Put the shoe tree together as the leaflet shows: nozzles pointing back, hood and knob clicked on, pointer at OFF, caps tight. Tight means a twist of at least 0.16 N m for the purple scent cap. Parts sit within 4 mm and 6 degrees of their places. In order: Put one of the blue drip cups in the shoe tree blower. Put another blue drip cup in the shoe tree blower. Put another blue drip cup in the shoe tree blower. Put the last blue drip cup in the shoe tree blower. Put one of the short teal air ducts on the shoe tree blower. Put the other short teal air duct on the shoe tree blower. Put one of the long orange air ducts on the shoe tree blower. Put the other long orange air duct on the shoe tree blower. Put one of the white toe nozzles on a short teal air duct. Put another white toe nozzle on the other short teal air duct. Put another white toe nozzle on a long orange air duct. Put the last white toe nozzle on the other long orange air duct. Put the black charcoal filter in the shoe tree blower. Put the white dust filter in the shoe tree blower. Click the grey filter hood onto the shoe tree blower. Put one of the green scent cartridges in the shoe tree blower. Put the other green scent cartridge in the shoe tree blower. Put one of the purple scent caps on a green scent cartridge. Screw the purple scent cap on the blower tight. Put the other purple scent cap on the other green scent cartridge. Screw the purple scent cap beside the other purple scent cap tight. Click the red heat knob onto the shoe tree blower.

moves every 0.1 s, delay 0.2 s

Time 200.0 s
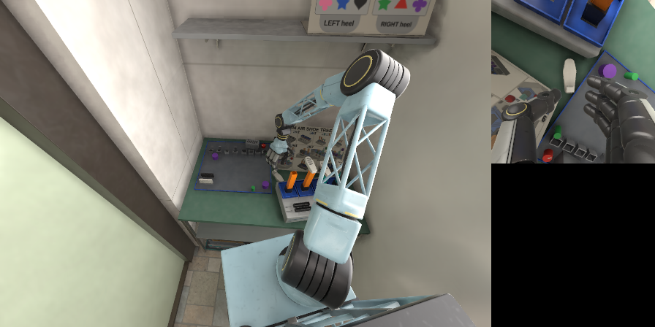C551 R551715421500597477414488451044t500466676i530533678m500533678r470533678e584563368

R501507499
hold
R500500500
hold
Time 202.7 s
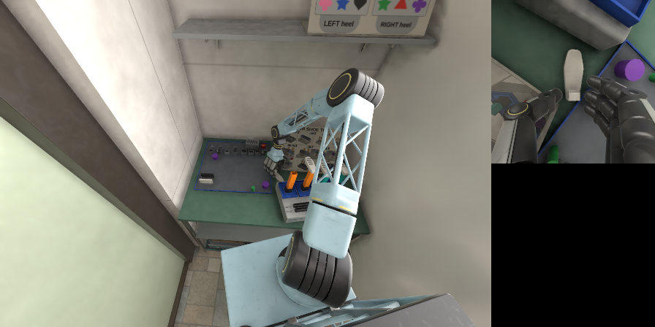C551 R551729422500597478414489450031t500474676i530533678m500528679r470533678e584572373

Rm500490499
hold
Rt500501500m500494499
Rt500503500m500492498
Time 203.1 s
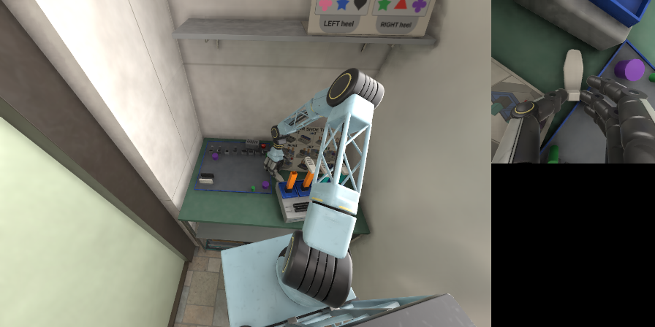C551 R551729422500597478414489450018t500478676i530533678m500520679r470533678e584572373

Rt500504500m500490497
Rt500506499m500489496
Rt500507498m500488496
Rt500508497
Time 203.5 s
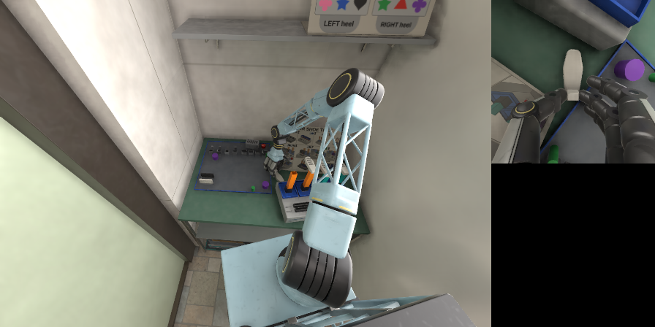C551 R551729422500597478414489450017t500478677i530533678m500518679r470533678e584572373

hold
R499496500
R498488500
R497477499
R495465498
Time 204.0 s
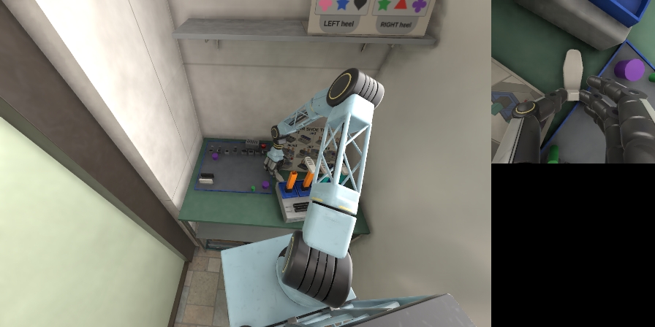C551 R551729422500597478414489450016t500479676i530533678m500518679r470533678e584571373

R494463499499502500500
R494471500499505500500
R494482500499511500500
R494487501500518500500
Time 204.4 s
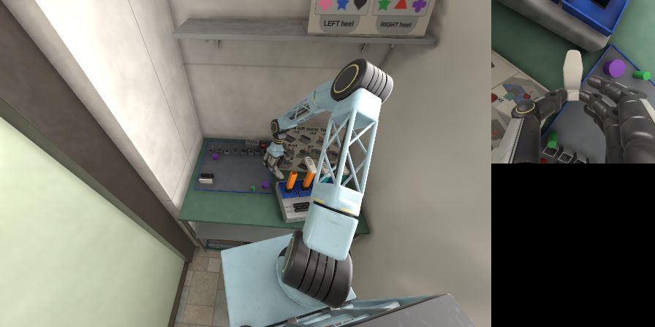C551 R549716421500597478413489452016t500479676i530533678m500518679r470533678e583562367

R493489500500526500500
R492491499500532500500
R491493499499535500500
R490494500500536500500
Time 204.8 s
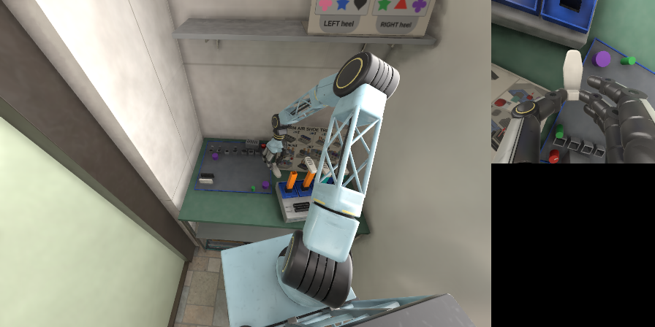C551 R546710422494598479403489478016t500479676i530533678m500518679r470533678e581557364

R489495501500536500500
R489496500501536500500
R489497500504536499500
R488498499507536497500
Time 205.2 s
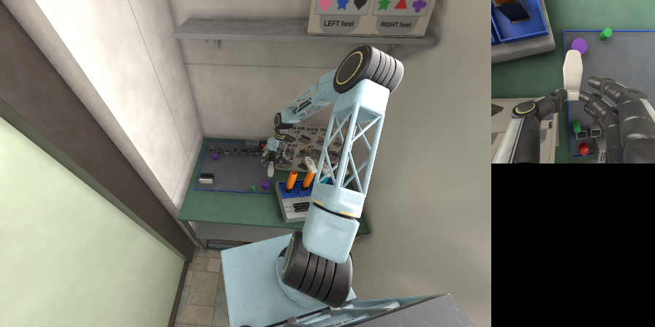C551 R541708422484597484405489528016t500479676i530533678m500518679r470533678e578552362

R488498499509532494500e464477489
R490499499509525492500e461481491
R492499499508519492500e460484493
R493499499507516492500e457487495
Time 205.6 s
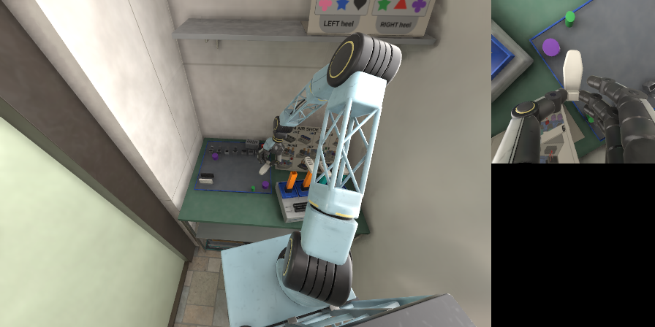C551 R537708422486599501428489568016t500479676i530533678m500518679r470533678e565543358

R493499499506515491500e452489495
R493500499505514491500e448493496
R493500499505513491500e447495496
R494500501505513491500e447498496
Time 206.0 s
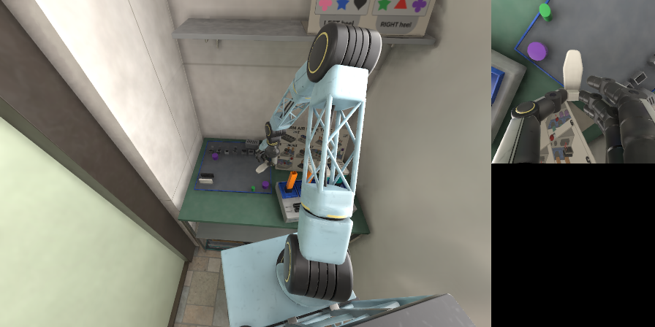C551 R534707422499599512444489582016t500479676i530533678m500518679r470533678e548539356

R494500501504513491500e447501495
R494501500503513491500e447504495
R494500500503514490500e447506495
R493500501503516488500e447509496
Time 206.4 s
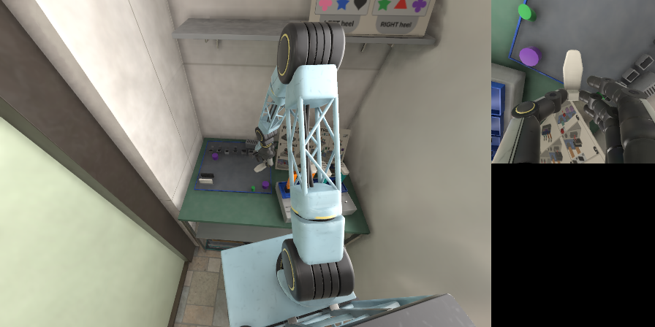C551 R532707422512598517460490591016t500479676i530533678m500518679r470533678e529539354

R491500501503517486500e451513498
R490501501502518485500e457517501
R490501502501519483500e456523504
R489502503500522478500e448535508
